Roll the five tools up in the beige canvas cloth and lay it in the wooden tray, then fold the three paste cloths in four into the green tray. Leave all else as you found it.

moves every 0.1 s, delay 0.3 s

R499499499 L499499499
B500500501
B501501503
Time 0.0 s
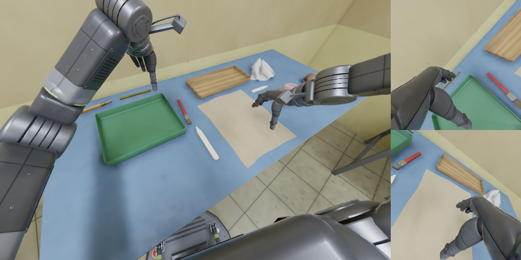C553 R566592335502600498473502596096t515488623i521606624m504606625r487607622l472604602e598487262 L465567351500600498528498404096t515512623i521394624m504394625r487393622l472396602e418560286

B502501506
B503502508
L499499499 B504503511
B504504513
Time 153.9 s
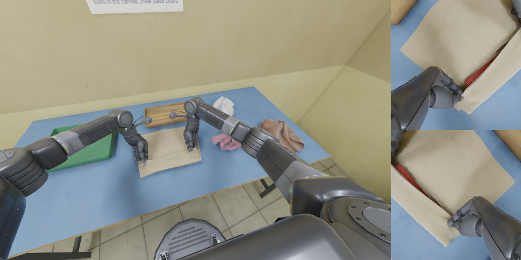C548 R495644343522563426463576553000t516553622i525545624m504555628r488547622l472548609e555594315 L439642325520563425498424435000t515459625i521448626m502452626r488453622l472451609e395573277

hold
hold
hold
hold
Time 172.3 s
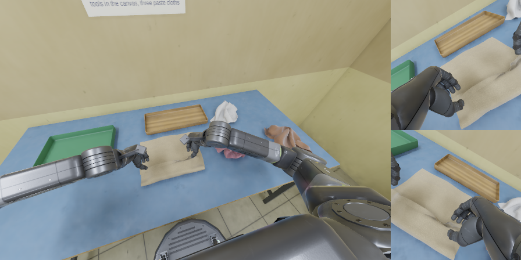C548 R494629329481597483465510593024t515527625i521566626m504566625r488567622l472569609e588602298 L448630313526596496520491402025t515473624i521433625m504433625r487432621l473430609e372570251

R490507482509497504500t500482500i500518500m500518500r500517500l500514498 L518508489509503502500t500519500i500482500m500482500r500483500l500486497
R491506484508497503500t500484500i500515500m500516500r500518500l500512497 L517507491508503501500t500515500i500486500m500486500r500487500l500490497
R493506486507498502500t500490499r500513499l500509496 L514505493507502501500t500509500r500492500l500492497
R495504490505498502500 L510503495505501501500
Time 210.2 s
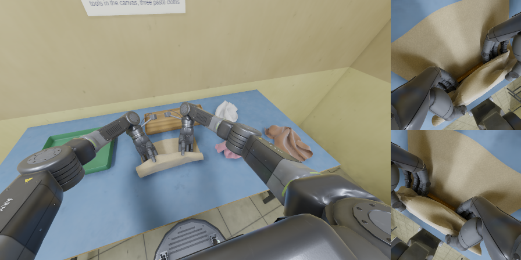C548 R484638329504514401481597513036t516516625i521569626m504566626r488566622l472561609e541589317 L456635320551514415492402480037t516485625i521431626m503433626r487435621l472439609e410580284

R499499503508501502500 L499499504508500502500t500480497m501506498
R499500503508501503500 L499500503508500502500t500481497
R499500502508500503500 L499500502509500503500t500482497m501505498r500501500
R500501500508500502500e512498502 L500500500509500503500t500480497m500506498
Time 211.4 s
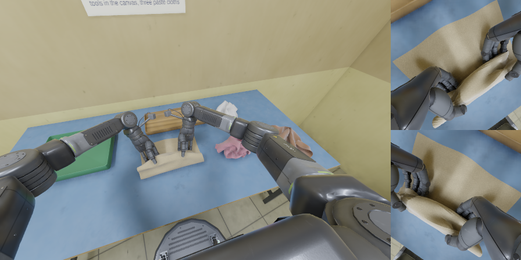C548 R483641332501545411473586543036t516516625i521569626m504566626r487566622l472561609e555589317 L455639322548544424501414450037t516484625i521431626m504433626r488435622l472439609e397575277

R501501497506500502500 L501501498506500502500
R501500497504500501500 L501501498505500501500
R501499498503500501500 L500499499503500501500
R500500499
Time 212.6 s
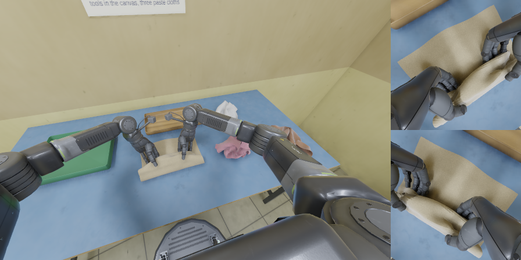C548 R483643331499556417469579553036t516516625i521568626m504566626r488566622l472561609e561591316 L455641321546555430503420440037t516484625i521431626m504433626r487435622l472439609e393574275

hold
hold
R501498497 L501499497
R502497494 L502498494
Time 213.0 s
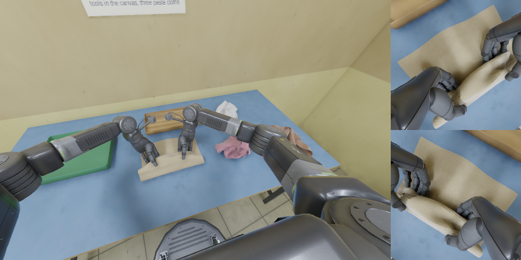C548 R483643331499555417469579553037t516516625i521568626m504566626r488566622l472561609e561591316 L455641321546555430503420440037t516484625i521431626m504433626r487435622l472439609e393574275

R503497491 L503498491
R504497489 L503498489
R504498488 L503498488
R504499488 L503498488t500481497i500511498m500506498r500502499
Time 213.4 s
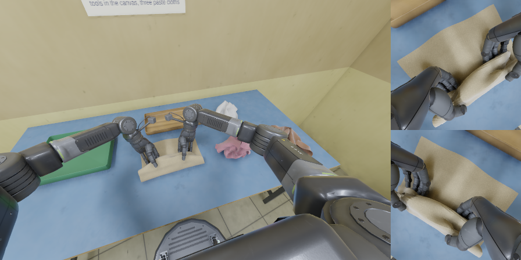C548 R484643330499556417470579553036t516516625i521569626m504566626r488566622l472561609e561591316 L456640320546555430503420440037t516484625i521431626m504433626r487435622l472439609e392574274

R504499488 L504499488
R504498488 L504499488
R503498489 L503499489
R502499491r500498499 L502499490l500501500
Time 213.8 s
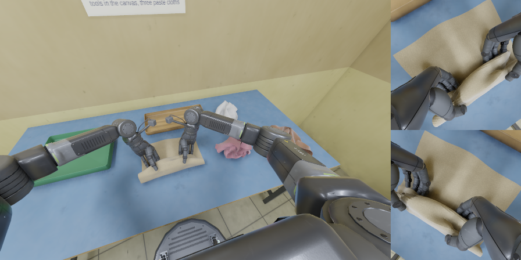C548 R485642325499556417469579553036t516516625i521569626m504566626r488566622l472561609e565592314 L457640315546555431503421439037t516484625i521431626m504433626r487435622l472439609e390573272

R502499493 L502499492
R501499495
R501499497 L501499497
hold
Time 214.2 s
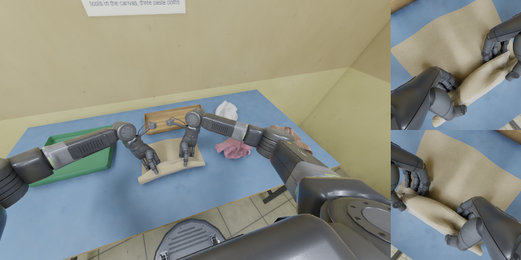C548 R486642322499556417469579553036t516516625i521569626m504566626r487566621l472561609e567593314 L458640312546555430503420439037t516485625i521431626m503433626r487435622l472439609e388573271

hold
Rr500499500
hold
L500498499501500500500t500483497i499509497m501504498r500499500l500498500
L500496498503500501500t499492499i500499499m501495499r500493500l499489501
Rr500498500 L500494497504500501500t499502499i500489499m500487499r500487501l499480501
L501493497504500501500t499507499i500486499m500489499r500483500l501481500
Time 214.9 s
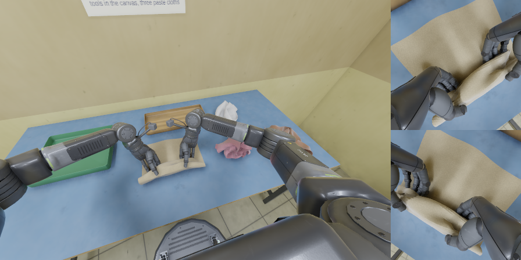C548 R486642321499555417469579553036t516516625i521569626m504566626r487566621l472561609e568593313 L458640311546555431504421439037t516485625i521431626m504433626r487435622l472440609e387573270

L501494497504500501500t499509500i500487499m500487500l501485499
Ri500491498m500495499r500498500l500498500 L501493497504500501500i500493500m500492500r500492499l501491499
Rt500512498i500492498 L500495497504500501500t500502500i500498500m500495500
Rt500510498m500495499 L501496498i500501500m500499500
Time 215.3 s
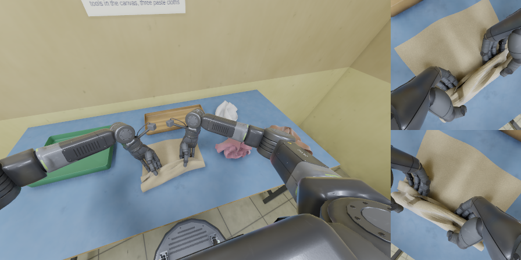C548 R486642321499555417470579553023t516526624i521565625m504563625r487564621l472561609e568593313 L458638310546559433505424436052t515487624i521419625m504422625r487420622l472420610e386572269

Rt500509498i500493498l500499500
Rt500507499i500494499l500499500
Rt499505499i500495499m501496499 L500499499
Rt499504499
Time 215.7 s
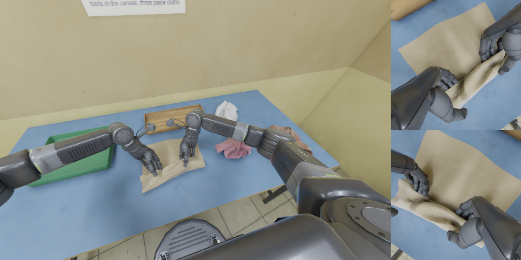C548 R486642321499555417469579553023t516525624i521565625m504563625r487563621l472559609e568593314 L459637310545562436505426432060t515491624i521415625m504415625r487415621l472413609e384571268

Rt499503499i500496499l500499500
Rt499503500m500497500 Lt500501500i500499500m500499500r500499500l501499500
Rt499503500i500497500 L500498500502500501500t500507500i500493500m500493500r500493500l501495499e499496500
Rt499503500 L500497501506500502500t500510500i500490500m500490500r500490500l501494498e497493499
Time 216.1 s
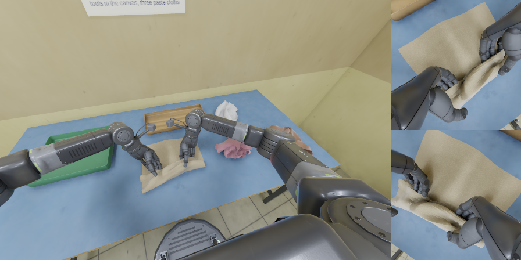C548 R486642321499555417469579553024t516524624i521564626m504562625r487563621l472558609e568593313 L458637310545562436505426432060t515491624i521415625m504415625r487415621l472413609e384571268

Rl500499500 L500495502511500503500i500492500m500492500l500493498
Ri500497499m500497499 L500494502514500504500
Rl500499500 L499493503515500505500
L500493503516500505500
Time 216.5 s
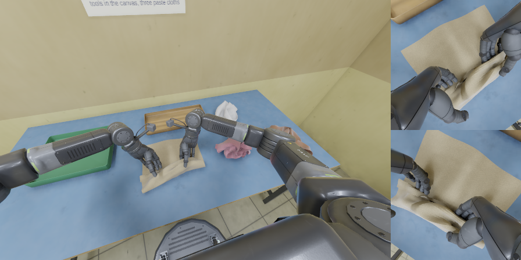C548 R486642321499555417469579553024t516523625i521563626m504561626r487563621l472558609e568593313 L458637310544566439506430429075t515498624i521408625m504408625r487407621l473408608e384570268

L499494503516500504500
L499494503516500504500
L499495501516500504500
L501496500516500505500
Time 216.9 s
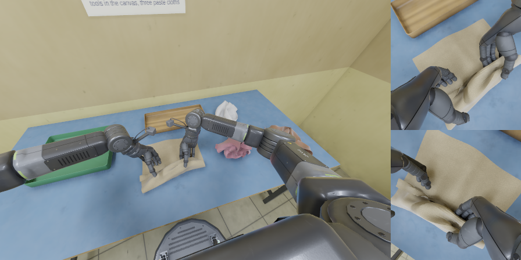C548 R486642321499555417469579553024t516522625i522563626m504561626r487563621l472557609e568593313 L458635313539581457511449414080t515501624i521406625m504406625r487405621l472404607e380566264

L501498497516500505500
L502500496516500505500e496504493
L502501495516500504500
L502501495516500504500
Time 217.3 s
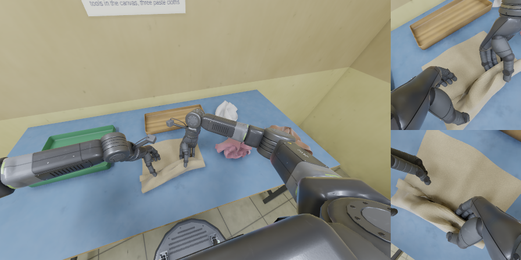C548 R486642321499555417469579553024t516522625i522563626m504561626r487563621l472557609e568593314 L457635314533591476513470405080t515501624i521406625m504406625r487405621l472404607e378567261

L501502495516500505500
L502502495516500505500
L502501495516500505500
L502501494516500504500
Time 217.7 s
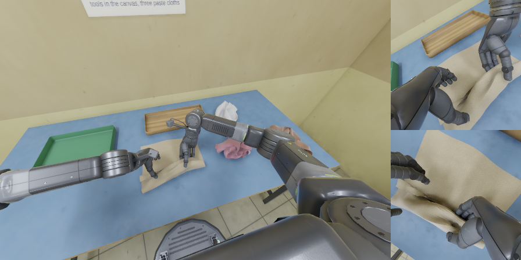C548 R486643321499555417469579553024t516522625i522563626m504561626r487563621l472557609e568593314 L458636313528596496514492401080t515501624i521406625m504406625r487405621l472404607e377571258

L502501494516500504500e501517492
L502502494516500505500e502517493
L502502495516500505500e503518493
L502502495516500505500e504519492
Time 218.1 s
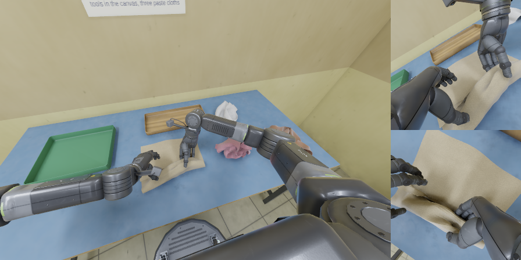C548 R486643321499555417469579553024t516522625i522563626m504561626r487563621l472557609e568593314 L458637312523596514514511402080t515501624i521406625m504406625r487405621l472404607e377576255

L502504495516500504500e504519492
L502503495517500504500e505519492
L501503496515500504500
L501502496513500504500
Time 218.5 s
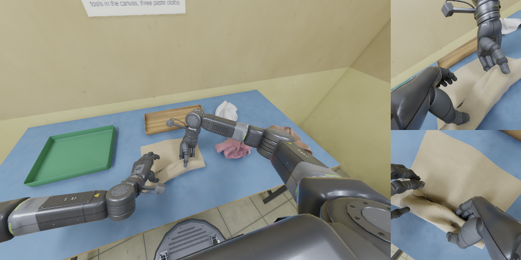C548 R486642321499555417469579553024t516522625i522563626m504561626r487563621l472557609e568593314 L458639312516591537512536407080t515501624i521406625m504406625r487405621l472404607e378585251

L501504497509500503500
L501504498507500502500t499502500
Lt499505500
L499504500502500501500
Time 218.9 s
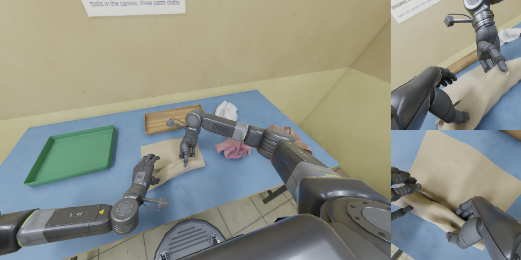C548 R486642322499556417469579553025t516522625i522563626m504560626r487563621l472557609e568593314 L458639311512584553510552415076t516497624i521406625m504406625r487405621l472404607e379590249

Lt498508500
Lt498509499
Lt498511499
Lt498511498
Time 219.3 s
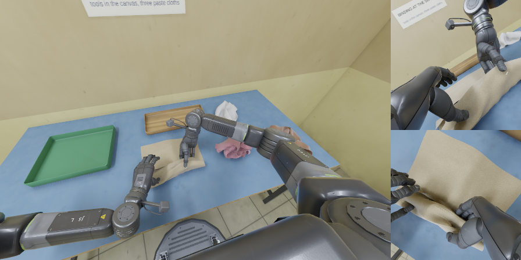C548 R486642322499556417469579553025t516522625i522563626m504560626r487563621l472557609e568593314 L458639311511582556510555417074t516495625i521406625m504406625r487405621l472404607e380592249

Lt498512498
Lt498513497
hold
Lt498512497
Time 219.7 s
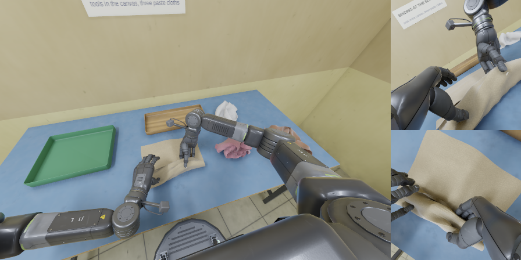C548 R486642322499556417469579553025t516522625i522563626m504560626r487563621l472557609e568593314 L458638311512582556510555417076t516497625i521406625m504406625r487405621l472404607e380591249

Lt498512497
Lt498512498
Lt498512498
Lt498512498
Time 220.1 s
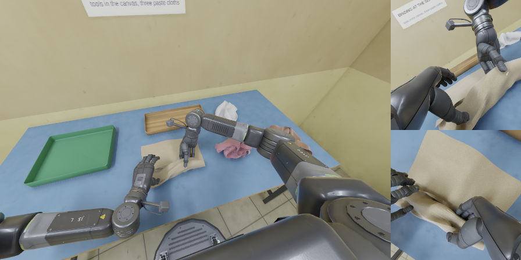C548 R486642322499556417469579553025t516522625i522563626m504560626r487563621l472557609e568593314 L458638311511582556510555417078t515499624i521406625m504406625r487405621l472404607e380591249

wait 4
Lt498511498
Lt498510498
hold
Lt498509498
Lt499509498
Lt499508498
R500499499501500500500i499498500m500499500r500501500l500501500 L499504500t499509498
R500498498504500501500t499500499i500504500m500506500r500507501l499509501 L499499499498500500500
R501497498506500502500t499495500i500512500m500512500r500514501l499517501 L499494498497500500500
R501497497507500502500t499492500i500515499m500517500r500514500l500520500 L499490498496500499500t498508498
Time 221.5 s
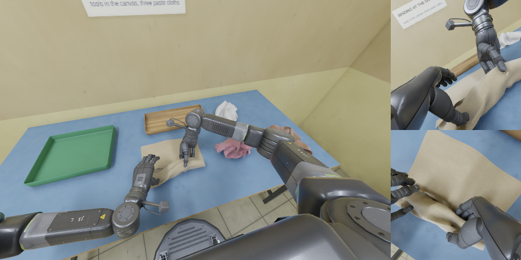C548 R486642322499556417469579553025t516522625i522563626m504560626r487563621l472557609e568593314 L458638311511582556510555417078t515499624i521406625m504406625r487405621l472404607e380591249

R501497496507500502500t500492500m500514500r500512500 L500487497496500499500t499503499
R501498495507500502500r500512500l501510499 L500486498496500499500t500495502e496489504
R502498496507500503500m500507500r500506500 L499486497496500499500t501493503
R502498496507500503500t500498500r500502500 L498487498496500499500
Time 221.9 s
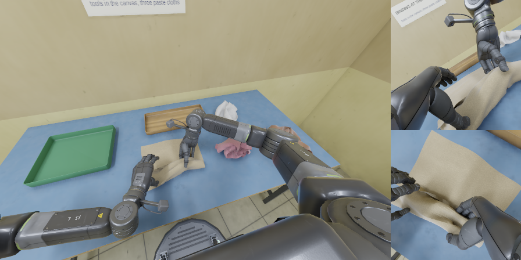C548 R486641321498562422468574559042t515517625i521576626m504573626r488573621l471575610e571593313 L458636310512584552510551415087t514508622i521406625m504406625r487405621l472404607e378589248

R502498496506500502500m500505500r500499500 L499489497496500499500
R501498497m500504500
R501499499501500500500i500499500 L500497499
Rm500503501
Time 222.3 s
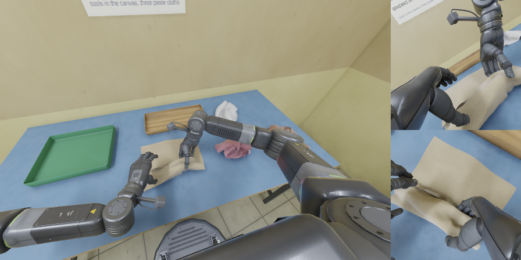C548 R487641320496569427466567566050t515514624i521580625m504578625r488581621l472581609e574593312 L458632309513587548511547412081t515502624i521406625m504406625r487405621l472404607e377586249

hold
R500499499m500500501
Rt500503500i500499500m500499500r500496500l501496500
Rt500508499i500496500m500497499r500495500
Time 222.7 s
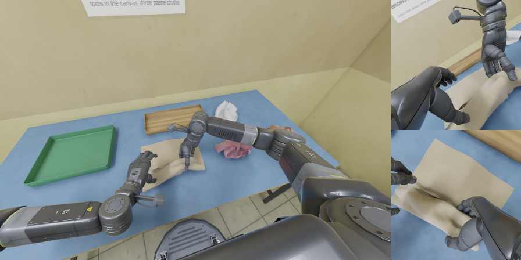C548 R487641320495571430465565568052t515513624i521580625m504582625r488580621l472582609e575593312 L458630309514588546511545411080t515501625i521406625m504406625r487405621l472404607e376585249

Rt500512499i500494500m500497499
Rt500508499i500495500r500497500l500497500
Rm500498500r500497500l500497500
R500498502502500501500t500497500i500501500m500499500r499500500l499500500
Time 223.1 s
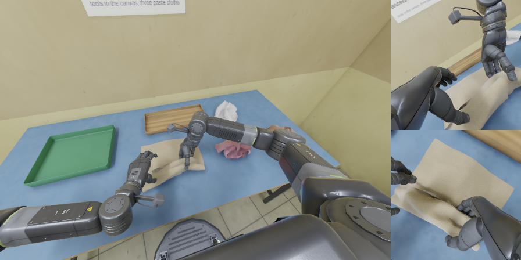C548 R487641320495571430465565568046t515518624i521578625m504581625r488577622l473578609e575593312 L458630309514588546511545411080t515501625i521406625m504406625r487405621l472404607e376585249

R499496504505500501500t500491501i500506500m500503500r500506500l500506500
R498494507508500502500t500486501i500509500m500506500r500510500l501508500
R497493508509500503500i500508500r500509500l500509500
R497493510510500504500t499492500
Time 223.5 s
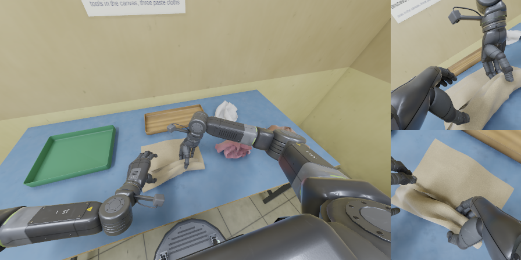C548 R487641321495572431465564569039t515523624i521575625m504578625r487575622l472576609e575592312 L458630309514588546511545411080t515501625i521406625m504406625r487405621l472404607e376585249

R498492510511500503500t499495500r500502500
R498492509511500503500t499496500
R499492508511500503500
R500493504511500503500
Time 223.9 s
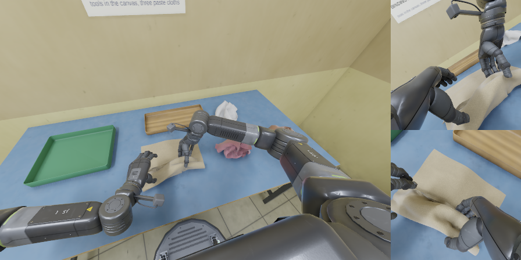C548 R485638325492580440463553576059t515510624i521584625m504584625r487584622l472587609e577591312 L458630309514588546511545411080t515501625i521406625m504406625r487405621l472404607e376585249

R502493500511500503500
R503494496510500503500t500500499
R504494495510500503500
R504495494511500504500t500502500
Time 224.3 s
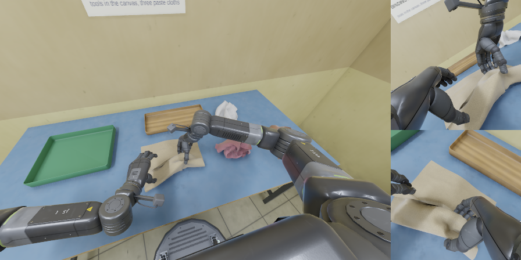C548 R485636328489587451461541582061t515507625i521584625m504584625r487585622l472587609e578591312 L458630309514588546511545411080t515501625i521406625m504406625r487405621l472404607e377585249

R504495494511500504500e512498495
R504495494510500503500
R503494495510500503500
R504495495511500503500
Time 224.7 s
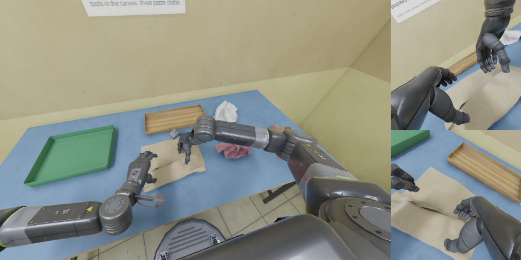C548 R486634327484593466460525588061t515508624i521584625m504584625r487585622l472587609e584591309 L458630309514588546511545411080t515501625i521406625m504406625r487405621l472404607e376585249

R504495494511500503500
R504495495511500503500
R504495495510500503500
R503495495510500503500
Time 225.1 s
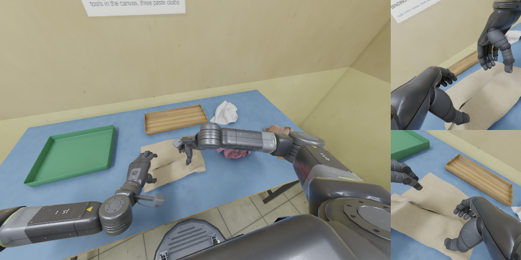C548 R487632326481596480459510591060t515509624i521584625m504584625r487585622l472587609e588591307 L458630309514588546511545411080t515501625i521406625m504406625r487405621l472404607e376585249

R503495495511500503500
R503495495511500503500
R503495495510500503500
R503496496509500503500
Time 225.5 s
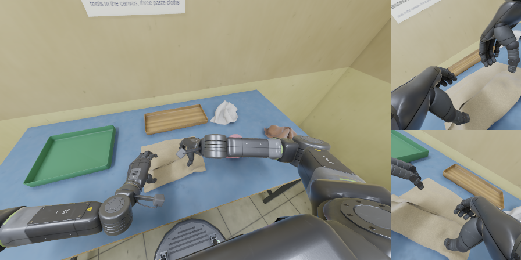C548 R488630325477597494459496591060t515509624i521584625m504584625r487585622l472587609e590593304 L457630309514588546511545411080t515501625i521406625m504406625r487405621l472404607e376585249

R503498497508500502500
R502498497507500502500
hold
R500499498502500501500
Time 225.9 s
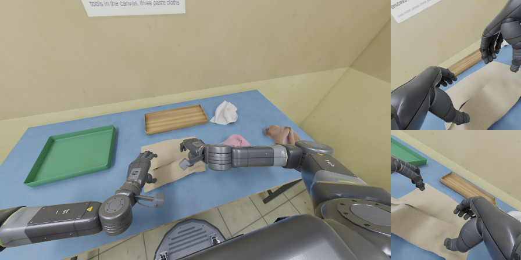C548 R489628324473596507459482589060t515509624i521584625m504584625r487585622l472587609e593595301 L457630309514588546511545411080t515501625i521406625m504406625r487405621l472404607e376585249

hold
hold
hold
hold
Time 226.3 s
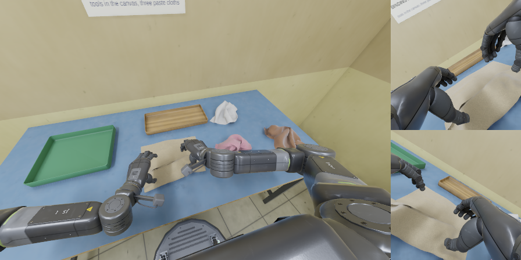C548 R489628323471595512460477588060t515509624i521584625m504584625r487585622l472587609e594596300 L457630309514588546511545411080t515501625i521406625m504406625r487405621l472404607e376585249

hold
R500500501
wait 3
R499501500499500499500t500495500i500505500m500505500r500505500l500505499 L501501499497500499500t500505500i500494500m500494500r500494500l500495498
R498504500498500499500t500490500i500511500m500511500r500511500l500509497 L502503499494500498500t500510499i500492500m500489500r501490500l500492496
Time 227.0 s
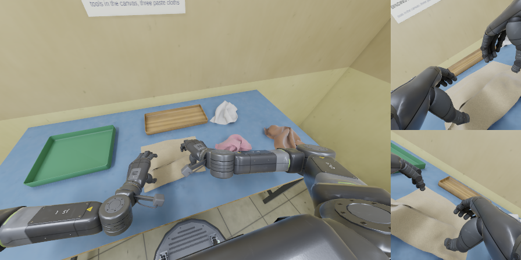C548 R489628323471595512460476588060t515509624i521584625m504584625r487585622l472587609e594596299 L458630309514588546511545411080t515501625i521406625m504406625r487405621l472404607e376585249

R496508499497500499500t500485500i500516500m500516500r500516500l500512495 L502505499490500497500r501490500
R495510499496500499500t500484499i500516499m500517500r500516500l501509496 L502506499488500497500i500495499
R495511499495500499500m500511500r500511500 L502507499487500496500r500498500e500490507
R495511499495500499500l499507497 L503508498487500496500
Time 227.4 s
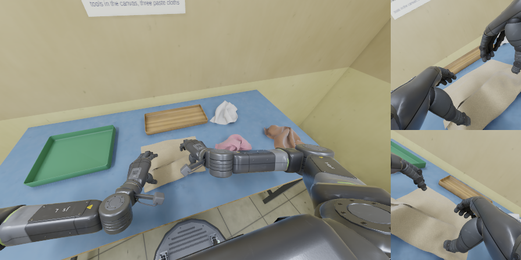C548 R489630323472596510459479589079t515500625i521595626m504594625r487595622l472593608e593597300 L458632308516591539512538408096t515510624i521398625m504396626r488396621l472398603e376584250

R496510499496500499500l499505497 L502508498487500496500
R496508499497500499500 L502507498489500497500
R497505499497500499500e496499504 L501504498492500498500
R498503498 L501502498495500499500
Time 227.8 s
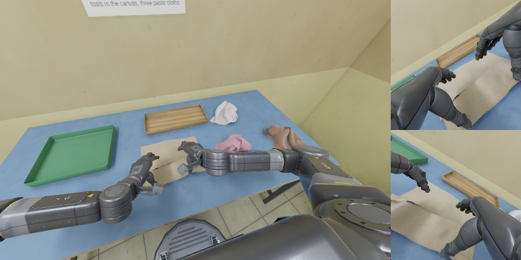C548 R487634323473596505459484590096t515489623i521605624m504605625r487606622l472601604e591598300 L459635307520595525514523404096t515511623i521395624m504395625r488394621l472397603e376581252

L501501499
hold
hold
L500499499
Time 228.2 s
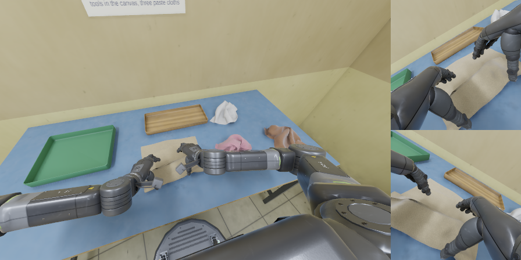C548 R486636322475597502459488590096t515489623i521605624m504605625r487606622l473601604e589598301 L460636306522596515514512402096t515511623i521395624m504395625r488394621l472397603e376580253

hold
R500502500499500500500 L500501499499500500500
R500506500 L500506499
R500511500498500499500 L500511500498500499500
R499515500497500499500 L500515500497500499500
R499517500496500499500 L500516501496500499500
